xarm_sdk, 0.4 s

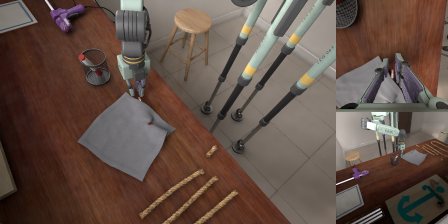R 534 376 769, 0 0 -100, -83 -56 0, 15. Camera 409 791 1312, 0 -54 -84, -98 -16 10
arm.set_servo_cartesian([533.9, 375.7, 769.1, 179.8, -0.1, -55.8])
arm.set_gripper_position(106)

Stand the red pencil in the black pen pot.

arm.set_servo_cartesian([528.3, 383.8, 767.3, 179.8, -0.1, -55.8])
